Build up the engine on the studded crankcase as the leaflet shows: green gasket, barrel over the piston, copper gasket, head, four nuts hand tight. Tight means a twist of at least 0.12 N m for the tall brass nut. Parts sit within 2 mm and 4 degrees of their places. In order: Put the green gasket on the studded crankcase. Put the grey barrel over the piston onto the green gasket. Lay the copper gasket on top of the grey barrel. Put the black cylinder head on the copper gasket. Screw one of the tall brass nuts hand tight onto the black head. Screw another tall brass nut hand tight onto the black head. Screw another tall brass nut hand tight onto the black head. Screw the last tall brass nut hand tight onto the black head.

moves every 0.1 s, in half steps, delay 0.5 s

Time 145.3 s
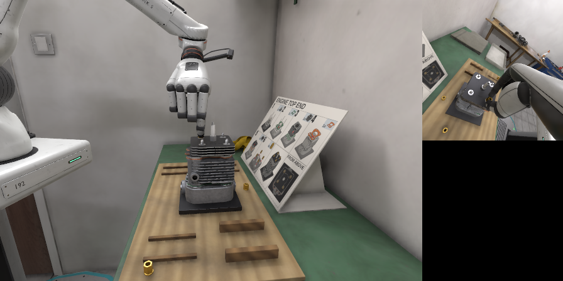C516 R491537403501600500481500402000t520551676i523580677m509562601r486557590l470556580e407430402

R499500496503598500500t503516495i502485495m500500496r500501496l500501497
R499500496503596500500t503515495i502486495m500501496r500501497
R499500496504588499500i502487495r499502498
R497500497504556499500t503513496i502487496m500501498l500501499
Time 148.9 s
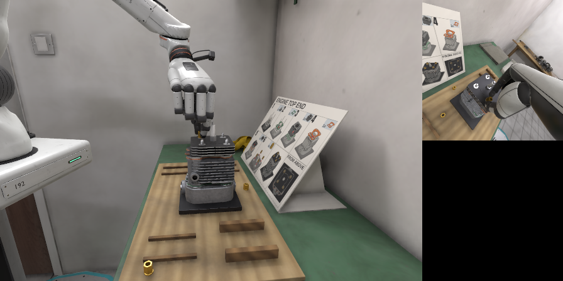C516 R491537403500600499540500408004t522548676i522584678m509562606r486557594l470556584e390421397

R499500498501596502500t503519494m500500496r500500496
R500502497501598502500t503518494i503483493m500500496r500501496l501501497
R500500497504596502500t503516495i503484494m500500496r500501496l500501497
R497500497504596502500t502514495i502486495m500500496r500501496l500501497
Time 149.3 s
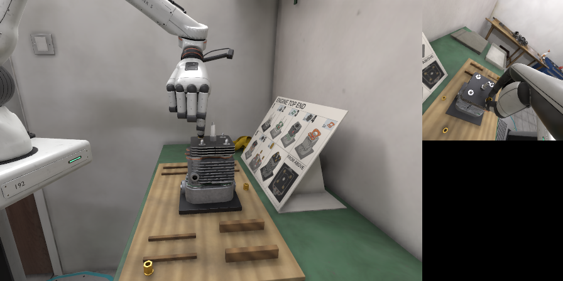C516 R491537403501600499480500402000t521551676i523580677m509562602r486557591l470556582e407430402

R497500497503596500500t502513496m500500496r500501496l500501497
R497500497503598500500i501487496m500500496r500501496l500501497
R497500497504590499500m500501496l500501497
R499500496504554499500i502487496r499502498
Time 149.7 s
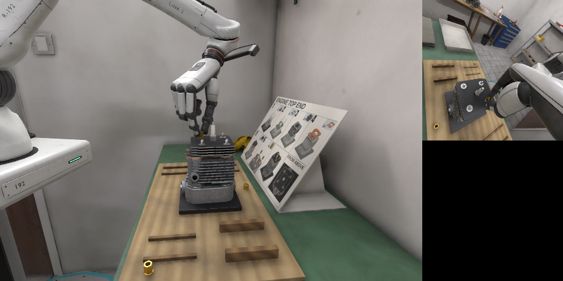C516 R491537404501600499420500440000t521551676i523581677m509562597r486558586l470557578e421440401

R497500497504518499500
Rt502511497i502489496m500501499r499502499
R499500498502500499500t502510497i502490497
Ri502491497
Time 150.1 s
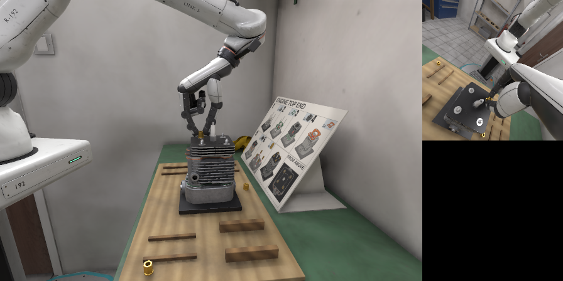C516 R490537404500600499400500509000t521551676i523581678m509563592r486559581l469559574e426443393

R497500497500498500500t501507498i501493498
R497500497500486500500t500502499i500497499
R497500497500470500500t500499500i499500500
R497500497499442498500t500499500i500501500
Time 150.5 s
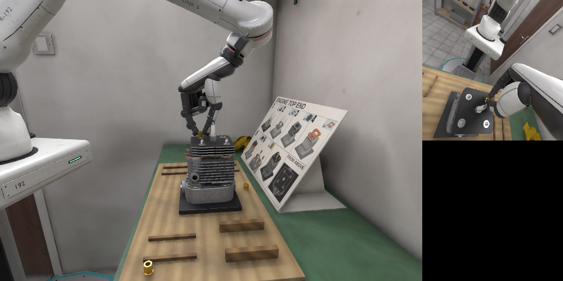C516 R490537404500600500403500525001t521550676i523581678m509564589r485561580l469559572e426442391

R499500498499418498500t500498500i500502500
R499500498497406500500t500498500i500502500
R497498497497406500500t500497500i500503499
R499496498497404500500
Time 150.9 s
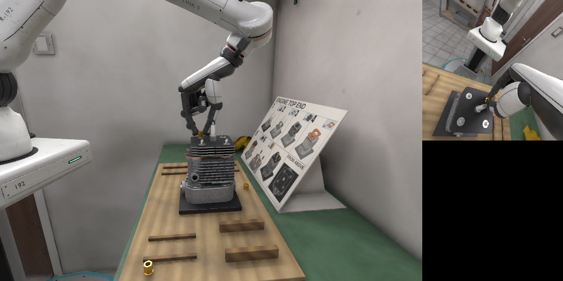C516 R490537404500600500401500514003t522549676i523581678m509564589r485561580l469559572e426443392

R499496498497406500500t500499500m500499501r500499501l500500501
R499498498497404500500i499502500m500498507r500500504l500499502
R499496498496404498500i499502501m500497510r500498505l501497508
R499494498497404497500t500499501m499499506r501496507l501498505
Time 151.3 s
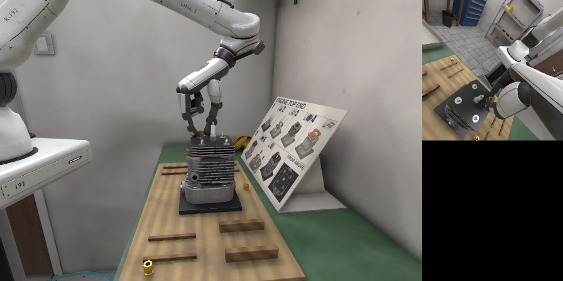C516 R491538403500600501409501458006t521547676i523584678m510564589r485561580l469559572e424441398

R497494500499406498500m499500503r500498508l501498508
R497496500499406498500m499500503r500499506l501499506
R497496500499412498500m500500503r500501505
R496496501500444497500m500500503r500500503
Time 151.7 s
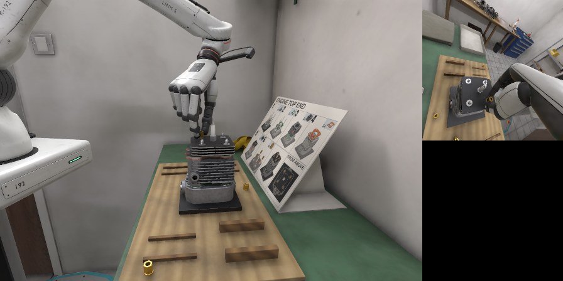C516 R491538403499600501458500409008t521546676i522587677m510563593r486560582l468559574e413433402

Rm500500503r500500502
Rm500500503
R499496498499500498500m500500503
Rm500501503
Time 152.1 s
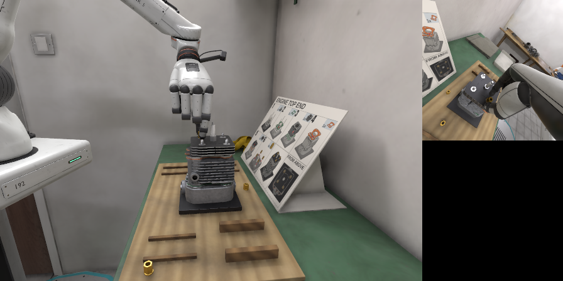C516 R491538403499600500528500404009t521545677i522588678m509561599r486557591l470556583e396424399

R499498498
Rt500504500i500497500
Rt500506500i500495500
R499498498502502499500i500495500
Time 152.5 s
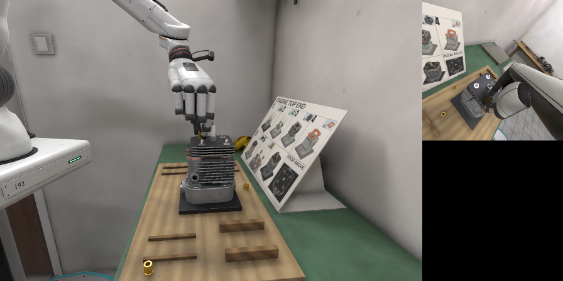C516 R491538403500600500543500410009t521545677i522588678m509561603r486557593l470556584e390421396

R497498497502508499500t501509498i501492498m500500499r500500499l500500499
R497498497500520500500t502517495i503484495m500499495r500500496l501501497
R499500498500550500500t500501499i500499500m500500501r500500501l500500501
R499500498500580500500m500500502r500500502
R500500497501594502500
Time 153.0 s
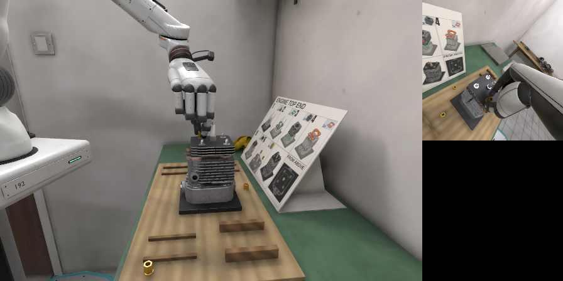C516 R491537403500600499543499410004t521549677i522585678m509562605r486557593l470556584e390421396

R499500496501596502500
R497502497501598502500t501502500
R497502497503598503500t501503500
R499502498503596503500
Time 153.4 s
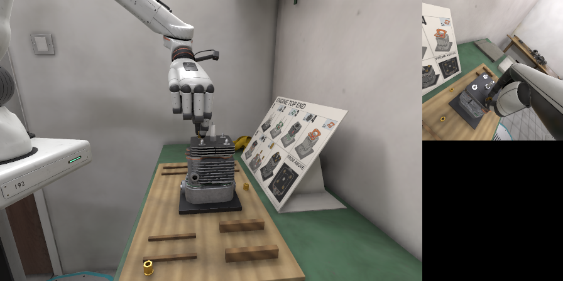C516 R491537403501600500525499403000t521551677i523581678m509562602r486557591l470556582e394423398

R499502498501596502500t501504500
R496502498503598500500
R496500498504596502500t502503499
R497500497504596502500t502503499
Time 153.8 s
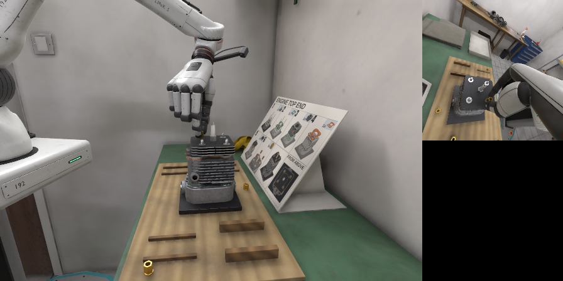C516 R491537403501600499446500416002t521549677i522583678m509562606r486557594l469555585e415435402

R497500497503588500500
R497498497504558499500t501504499
Ri500498499
hold
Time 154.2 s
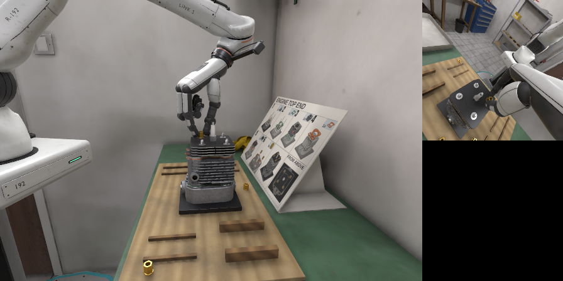C516 R491538404501600499404500473002t521550677i522583679m509562606r486557594l469555585e425442397

Ri500497499
R496498498500498500500t501502498i500500499
R496498498500488500500t501497498i499504499
R499498498500470500500t501497498i499505499
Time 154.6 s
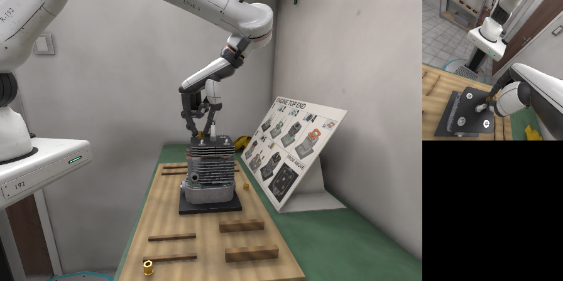C516 R491538404500600499403500525002t521550677i522583679m509562606r486557594l469555585e426442391

R499498498500442500500t501497499i499505500
R497500500499418498500t500497501
R497498500499408498500i500501501
R497498497497406500500t499499502
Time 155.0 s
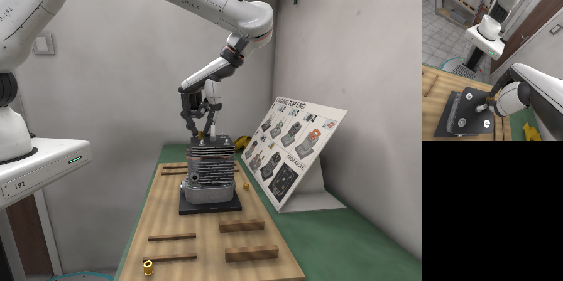C516 R491538404500600500403500524002t521550677i522583678m509562606r486557594l469555585e426442391

R499498496496404501500t499500501
R499498498497404500500
R500496500496406498500
R499496498496404498500
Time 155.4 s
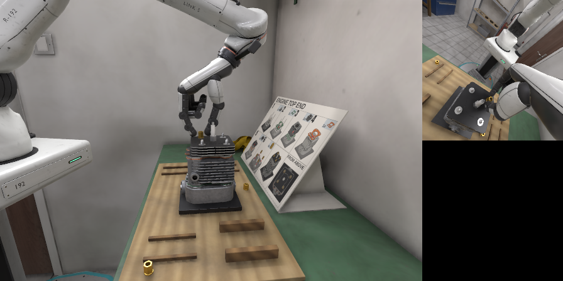C516 R491538404500600501401501484008t522546675i522587677m509562606r486557594l469555585e425442396

R497496500499404498500
R497496500499406498500
R497494500497408497500
R498496501500414497500
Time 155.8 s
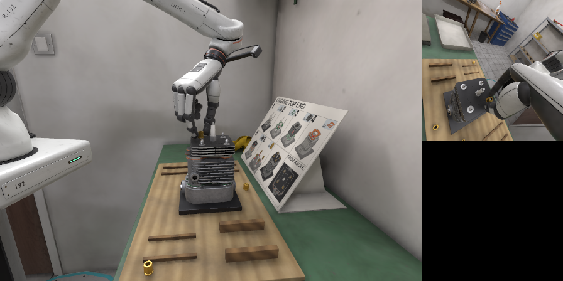C516 R491538403500600501443501418009t521545677i522588678m509562606r486557594l469555585e413433402

R496496501500444497500
R497496500500480497500
hold
hold
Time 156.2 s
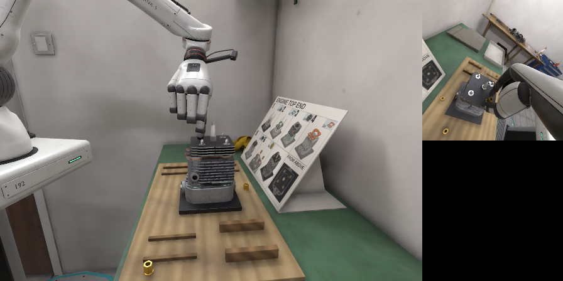C516 R491538403499600500502500400009t521545677i522588678m509562606r486557594l469555585e401426401

hold
hold
Rt500506500i500495500
hold
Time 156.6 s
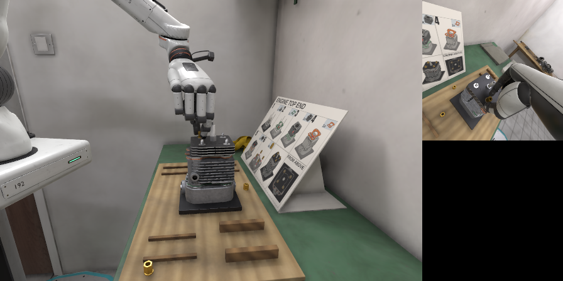C516 R491538403500600499543500410009t521545677i522588678m509562606r486557594l469555585e390421396

R497498497500502500500t500506500i500495500
R497498497500504500500t500506500i501495500
R499500498500510500500t500501499i501495500
R499500498500518500500t501507498i501494498l501500499
R497500497500538500500t502519493i503483493m500500496r500500497l501500497
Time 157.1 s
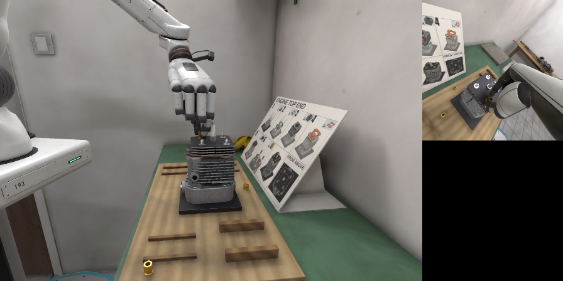C516 R491538403500600499543499410003t521549677i522584678m509562606r486557594l469555585e390421396

R499500498500560500500t504531488i505472488m500499495r500500496l501501496
R499500498501568502500t504535486i505469486r500500496
R499498498501570502500m500500495r500500496l501501496
R500498497501568502500m500500495r500500496
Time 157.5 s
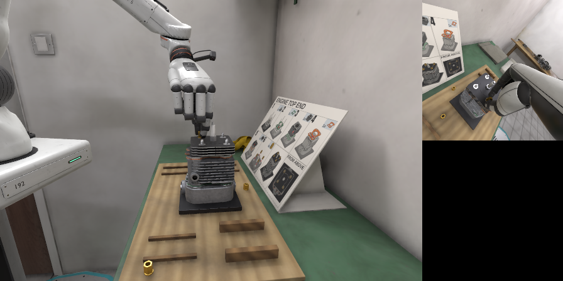C516 R491537403500600499535499406001t521550677i523582679m509562606r486557594l470555585e392422397

R500498497501568502500t508533487i501470486r500500496l501501497
R499498496501568502500m500500496r500501496l500501497
R497498497501570502500t511533487m500500496r500501496l500501497
R497498497501570502500
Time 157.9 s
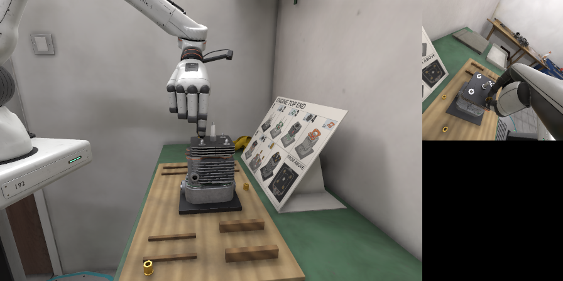C516 R490538403501600500494500400000t519552676i527580678m509561601r486557590l470556581e400426401

R496498498501570502500t510534486m500500496r499501496l500501497
R496500498503568500500
R497500500502568499500i505471487m500501497r499501497l500501497
R497498500503570500500t511534486m500502498r500502498
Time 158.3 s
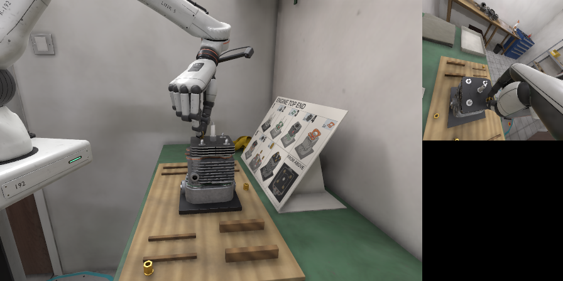C516 R491538403500600499440500420000t518552676i524580678m509562594r486558584l470558576e415435403

R497498500503566500500
R497498500503540500500
hold
hold
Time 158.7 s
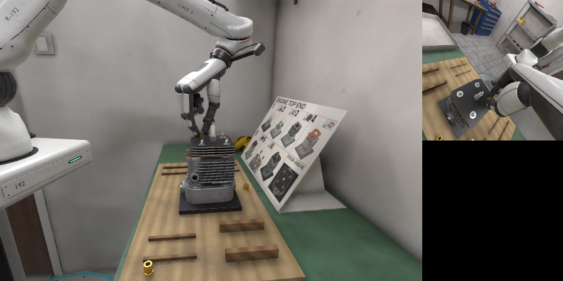C516 R491538403500600499411500455000t518552676i524580678m509562591r486558581l469559573e422440400

Rt511526491i504478491
Rt504509498i501492498
R497498500502496499500t500499500i500501500
R497498500502488499500t500499500
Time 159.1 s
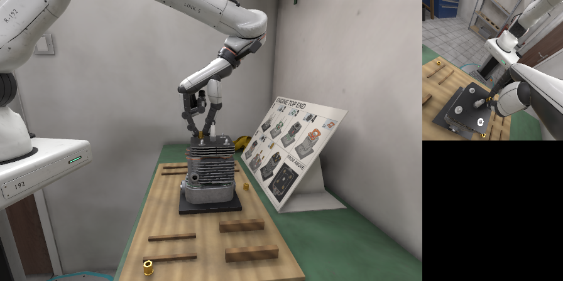C516 R491538403500600499400500491000t517552676i523580678m509564589r486560579l469559572e426443396

R497500500500460500500t500498500i499502500
R499500498500432500500t500498500i499502500
R499498498499418498500t501494500i499506500m500499502r500499502l500499502
R499496498497420500500t503494500i499508500m500501505r500496504
R499496498497450500500t503496500i499506500m500500507r500498508l501497507
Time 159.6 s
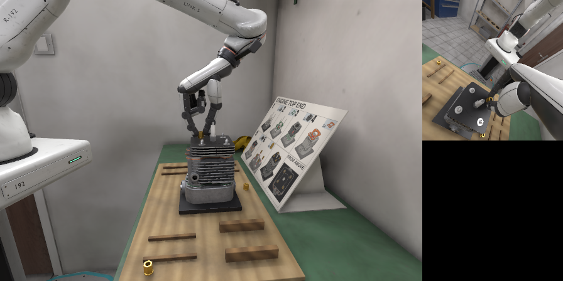C516 R491538403500600500401500489002t516550677i523582678m509564589r486560579l469559572e426443396

R499498498497482500500t503499500i500502500m499499511r500499506l501498505
Ri500499500r500500504l501497505
R497498497m499501505r500500503l501499506
Rt501500500m500500503r500500503
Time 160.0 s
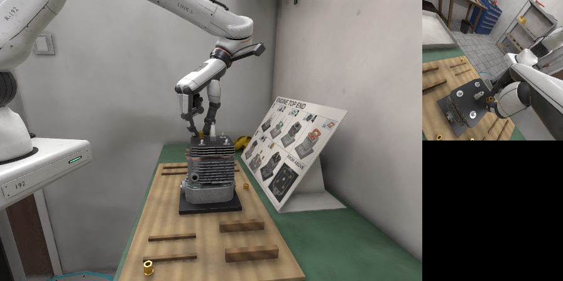C516 R491538404500600501418501443008t517546677i522586678m509563590r486559580l469559573e422440400

Rm500500503r500500503l500501504
Rt501505500i500495500m500499504r500500504
R497498497l500500501
Rt500505500i500494500
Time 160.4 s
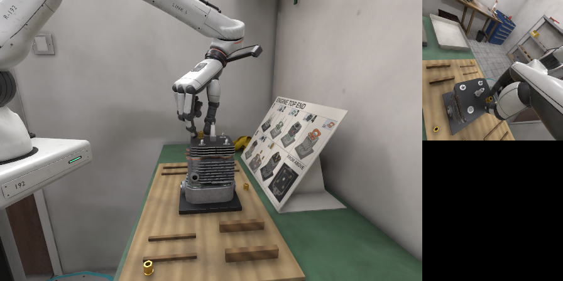C516 R491538404500600500427500432012t520543677i522590678m509562601r486557588l470555579e419438402

R497498497502502499500t500505500i501494500
R497498497502506499500t500505500i501494500
R497498497500512500500t500501500i500498500
R499498498500526500500t501512496i502488496m500500497r500500499l501500498
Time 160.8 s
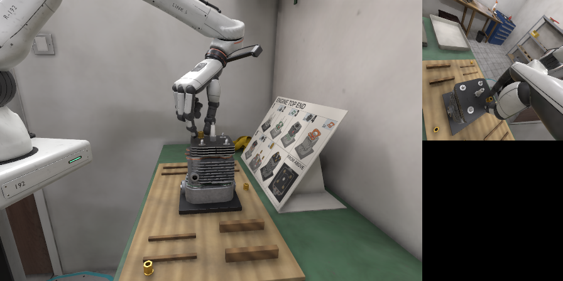C516 R491538403500600499427499432006t521547677i522586678m509562606r486557593l469556584e419438402

R497500500500546500500t503525491i504476490m500499495r500500496l501500496
R496500498501560502500t504533486i506468485
R499498498503562500500m500500495r500500496l501501496
R497498500502562499500t506533486i506469486m500500495r500500496l501501496
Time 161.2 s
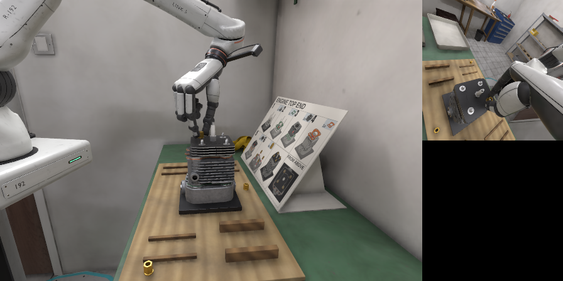C516 R491538403500600500424500434002t521549677i523582679m509562606r486557593l470555585e419438402

R497496500502562499500t508533487r500500496
R497496500503548500500t511533487m500500496r499501496l500501497
R498496501504524499500m500500496r499501496l500501497
hold
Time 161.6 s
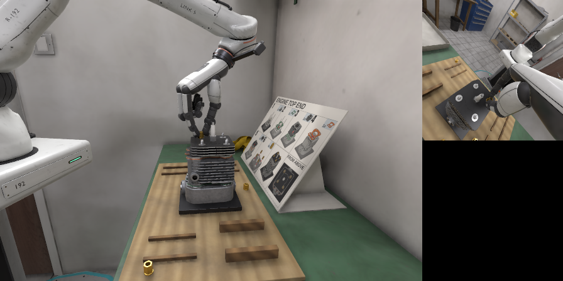C516 R491538403500600499406499466000t518551676i523579678m509561601r486557590l470556581e423441399

Rt516533487m500500496r500501497l500501497
hold
Rt508517495i502485494m500500499l500500499
Rt499500500i500499500m500500502r500499501l500499502
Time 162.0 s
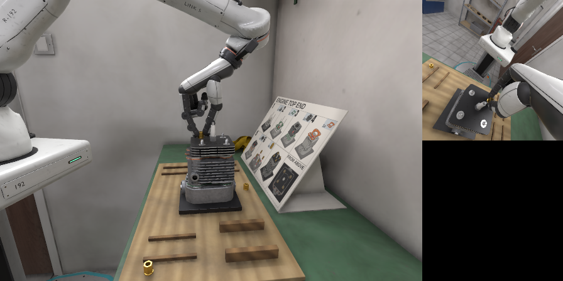C516 R490538403499600499400499504000t513552675i523579678m509562596r486557585l470557577e426443394

Rt499499500i500501500r500499502
Rt500499500i500501500
Rt500498499i499501499
Rt500498499i499501499
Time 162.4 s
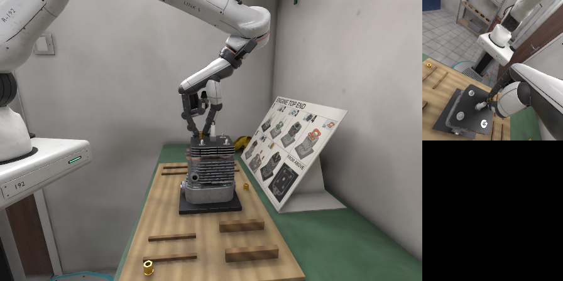C516 R490538403500600500400500505000t514552676i523579678m509562592r486558581l469558574e426443393

Rt503494500i499506499m500500503r500499503l501500502
Rt505495501i499507500m500498505l500500504
Rt506496501i499508500m500498506r499501506l500500505
Rt505499501i500503501m500498505r500501505l500500504
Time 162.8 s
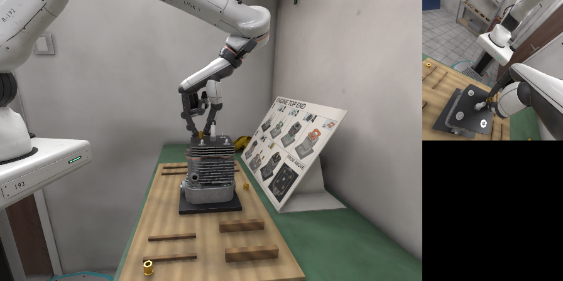C516 R490538403500600500400500505002t513549676i523582678m509562594r486557583l469557576e426443394

Rm500500503r500501505
Rm500500503r500500503l501500502
Rr500500503
Rm499501503l500499502
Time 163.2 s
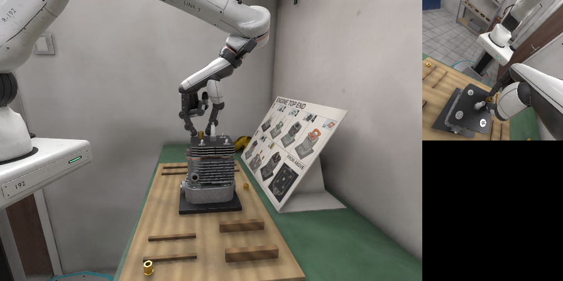C516 R491538404500600500400500505009t517544676i522588677m509561598r486556586l469557578e426443394

Rl500499501
R496484498499500496500t500497500i499503500l500499501
R493460498498500488500t501497500m500501501l501499501
R488440489500498482500i499502500
R481434469501496476500
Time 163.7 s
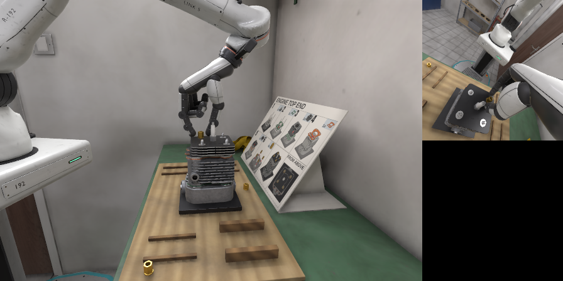C516 R491538403500600500400500505010t521544677i522590678m509560603r486557592l469557582e426443394

R475460443499496480500
R473504421
R472536408500496500500
R471544404
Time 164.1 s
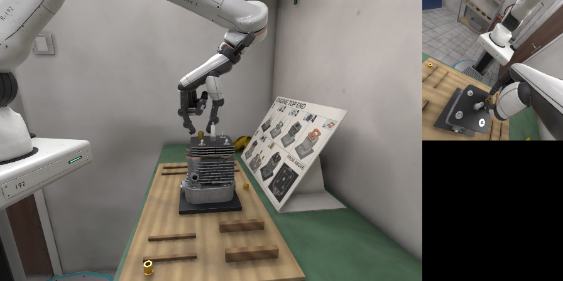C516 R491534403504600499400504505014t521542677i522592678m509562605r486557593l469556584e423440393

R469542408498496501500
R468544406
R468544406498496501500
R469542408
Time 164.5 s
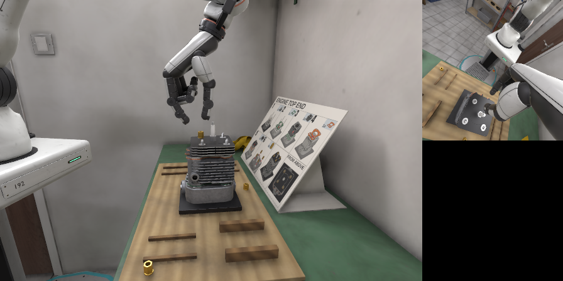C516 R486528390518598500402518502015t521541677i522592678m509562606r486557593l470555584e409429387

R469542408498498501500
R469542408497496503500
R468544406
R469544408498496501500
